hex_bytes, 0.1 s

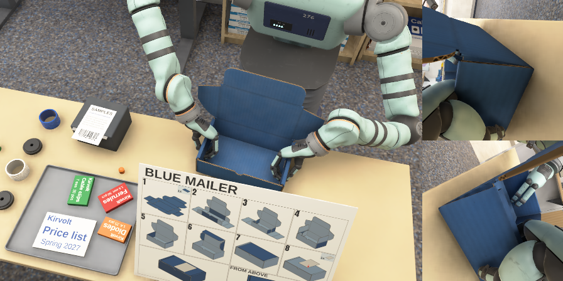R -7 911 550, -13 93 -34, 95 1 -32, 3, tips 13 33 102, 19 49 104, 2 49 104. L 208 921 484, -15 86 -50, 97 2 -25, 4, tips 10 -35 103, 18 -51 103, 3 -52 103. Base. Camera 1717, 1 84 54, 100 -2 0

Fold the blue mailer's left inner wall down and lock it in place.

8077FD8077F57CD803FFF7FA7D282080381E8137FC81280C800800800800800800FFF800800800800800800800800800800800800
